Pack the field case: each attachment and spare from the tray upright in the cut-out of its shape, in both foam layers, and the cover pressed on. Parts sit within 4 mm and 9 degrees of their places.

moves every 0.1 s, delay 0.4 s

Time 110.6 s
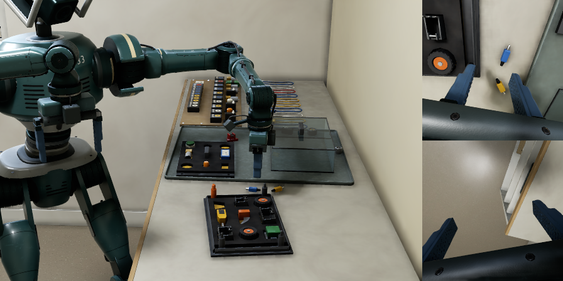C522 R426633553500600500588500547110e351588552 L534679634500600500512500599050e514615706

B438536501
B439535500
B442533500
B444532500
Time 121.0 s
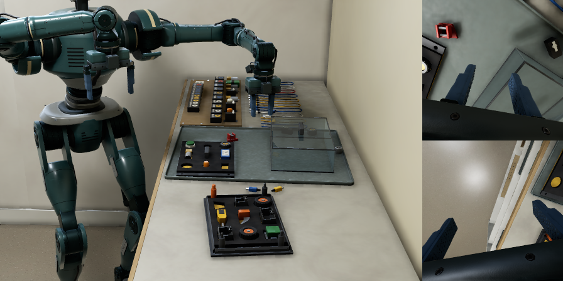C522 R430633658500600500588500547110e355588657 L545672733499600501598501519049e520616803

L527515519501520500500e502499498
L516521510500511499500
L507515503
hold
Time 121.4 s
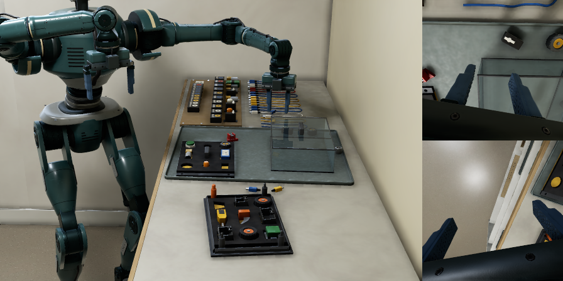C522 R430633658500600500588500547110e355588657 L558673742500600500596500472049e519616806

L500501500
hold
L499503500
L499516500
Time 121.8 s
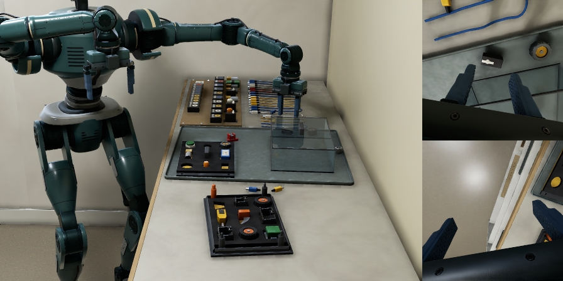C522 R430633658500600500588500547110e355588657 L569679749500600500586500449049e520616806

L499530500501499500500
L499529500
L500520500
L500511500
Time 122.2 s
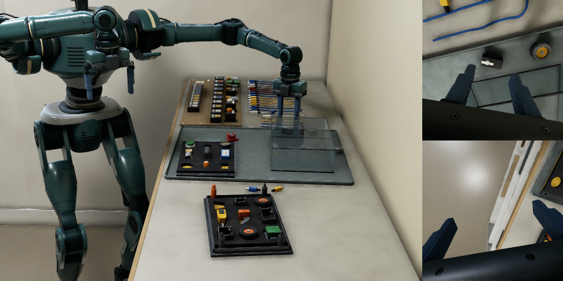C522 R430633658500600500588500547110e355588657 L568681749500600500586500449049e520616806

L500506500
L500503500
hold
hold
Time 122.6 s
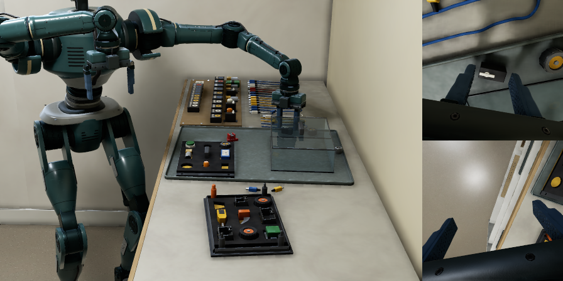C522 R430633657500600500588500547110e355588657 L568691749500600501586501450049e520618804

hold
L500500500500500500460
L500500500500500500460
L500500500500500500460
L500500500500500500462
